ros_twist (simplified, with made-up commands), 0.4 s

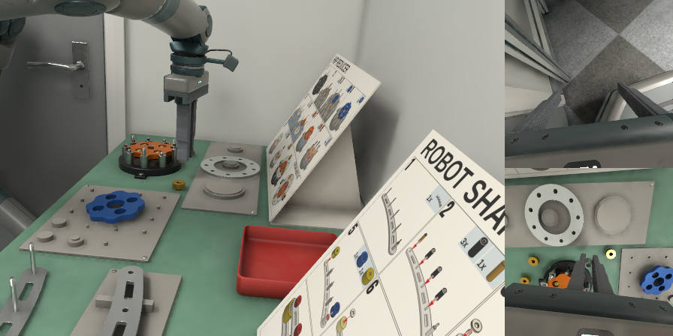R 569 38 909, 0 0 -100, -17 -98 0, 15. L 287 191 298, 44 -10 -89, -20 -98 1, 128. Camera 728 -851 1218, -2 94 -35, 100 5 8

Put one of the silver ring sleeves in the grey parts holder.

right_twist: {linear: {x: 0.000, y: 0.001, z: -0.059}, angular: {x: 0.00, y: 0.00, z: 0.00}}
right_gripper: {position: 0.000}
left_twist: {linear: {x: 0.000, y: 0.000, z: 0.000}, angular: {x: 0.00, y: 0.00, z: 0.00}}
left_gripper: {position: 0.128}
